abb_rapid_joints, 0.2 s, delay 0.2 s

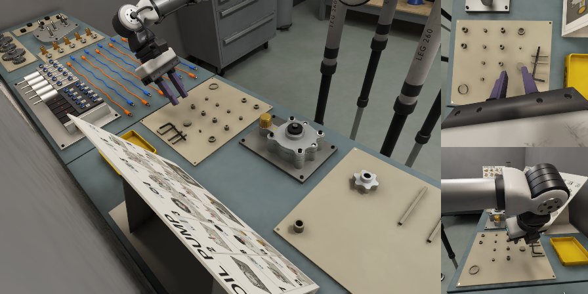R joints 65 90 -90 82 -60 92 -99, 737 -128 78, -19 48 -86, 89 45 5, 30. Torso joints 578. Base. Camera 923 521 527, -28 -65 -71, -85 51 -13
MoveAbsJ [64.7,89.6,-90.0,82.5,-59.5,91.9,-99.1], vmax, fine, tool0;
g_MoveTo 30.1;
Set_torso [578.3];
Set_base [0.0,0.0,0.0];

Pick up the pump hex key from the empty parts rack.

MoveAbsJ [64.2,85.8,-89.3,77.9,-54.9,88.5,-91.0], vmax, fine, tool0;
